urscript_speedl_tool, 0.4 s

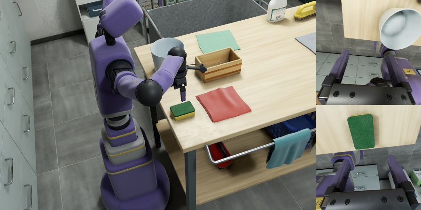R 14 836 912, 1 100 -1, 32 -1 -95, 68. L -59 670 1378, 0 100 -1, 31 -1 -95, 68. Camera 979, -6 70 71, 100 9 0

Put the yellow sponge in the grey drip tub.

speedl(in_tool([-0.054, -0.036, 0.088, 0.00, 0.00, 0.00]), a=5) # right
rq_move(0) # right
speedl(in_tool([0.001, -0.011, -0.001, 0.00, 0.00, 0.00]), a=5) # left
rq_move(0) # left
